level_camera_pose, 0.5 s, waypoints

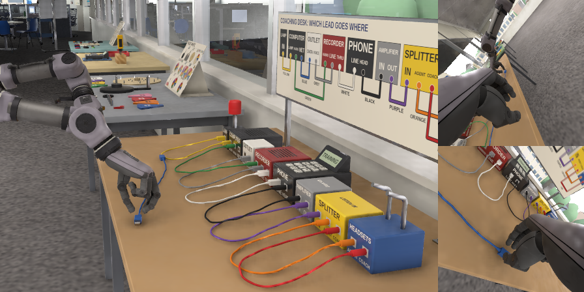R -185 456 1169, 1 98 -17, 100 0 9, 15, tips 16 33 123, 22 63 125, 5 64 124, -11 40 65, -27 38 59. L -376 396 1543, 24 96 -16, -24 22 94, 29, tips 15 -25 125, 22 -69 125, 5 -69 125, -11 -40 66, -27 -38 60. Base. Camera 1291, 0 26 97, 100 0 0
R454614542501598483600500509015t500500500i500500500m500500500r500500500l500500500 L406599636524596484476522594029t500500500i500500500m500500500r500500500l500500500 B500500500

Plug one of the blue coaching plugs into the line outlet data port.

R454619543501598483600500509022t499495501i500502501m500502501r500500501l500500501 L406599636524596484476523594029
